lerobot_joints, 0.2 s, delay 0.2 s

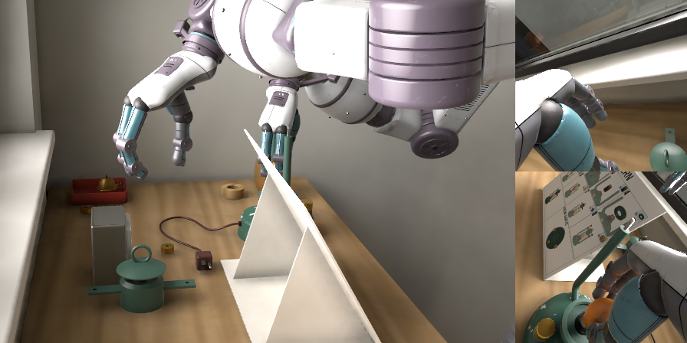R joints 20 39 2 123 69 -90 -34, 507 -278 146, 0 0 -100, 46 89 0, 35, tips 21 30 153, 34 84 154, 9 85 154. L joints 101 30 -88 101 50 -102 107, 749 74 273, 0 0 -100, -76 -65 0, 61, tips 21 -17 153, 33 -99 155, 9 -99 154. Torso joints 526. Base. Camera 724 1145 598, -11 -95 -30, -99 11 3
{"right_j1.pos": 19.6, "right_j2.pos": 39.3, "right_j3.pos": 2.0, "right_j4.pos": 123.4, "right_j5.pos": 69.4, "right_j6.pos": -89.8, "right_j7.pos": -34.2, "right_grip.pos": 29, "right_thumb_x.pos": 21.2, "right_thumb_y.pos": 29.9, "right_thumb_z.pos": 153.4, "right_index_x.pos": 33.5, "right_index_y.pos": 84.4, "right_index_z.pos": 154.5, "right_middle_x.pos": 9.1, "right_middle_y.pos": 85.3, "right_middle_z.pos": 154.2, "left_j1.pos": 100.9, "left_j2.pos": 30.2, "left_j3.pos": -88.4, "left_j4.pos": 100.9, "left_j5.pos": 50.4, "left_j6.pos": -102.3, "left_j7.pos": 107.1, "left_grip.pos": 52, "left_thumb_x.pos": 21.1, "left_thumb_y.pos": -17.1, "left_thumb_z.pos": 153.0, "left_index_x.pos": 33.4, "left_index_y.pos": -99.1, "left_index_z.pos": 154.5, "left_middle_x.pos": 9.3, "left_middle_y.pos": -98.6, "left_middle_z.pos": 154.0, "t1.pos": 525.6, "forward.pos": 0.0, "left.pos": 0.0, "turn_left.pos": 0.0}

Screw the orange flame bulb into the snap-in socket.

{"right_j1.pos": 17.7, "right_j2.pos": 38.0, "right_j3.pos": 3.4, "right_j4.pos": 125.8, "right_j5.pos": 64.1, "right_j6.pos": -88.2, "right_j7.pos": -26.9, "right_grip.pos": 12, "right_thumb_x.pos": 23.6, "right_thumb_y.pos": 56.8, "right_thumb_z.pos": 145.6, "right_index_x.pos": 32.5, "right_index_y.pos": 72.9, "right_index_z.pos": 151.0, "right_middle_x.pos": 8.3, "right_middle_y.pos": 73.5, "right_middle_z.pos": 149.7, "left_j1.pos": 101.0, "left_j2.pos": 30.2, "left_j3.pos": -88.4, "left_j4.pos": 101.0, "left_j5.pos": 50.4, "left_j6.pos": -102.3, "left_j7.pos": 107.2, "left_grip.pos": 52, "left_thumb_x.pos": 21.2, "left_thumb_y.pos": -17.0, "left_thumb_z.pos": 153.0, "left_index_x.pos": 33.3, "left_index_y.pos": -99.0, "left_index_z.pos": 154.4, "left_middle_x.pos": 9.3, "left_middle_y.pos": -98.6, "left_middle_z.pos": 153.9, "t1.pos": 525.3, "forward.pos": 0.0, "left.pos": 0.1, "turn_left.pos": 0.0}
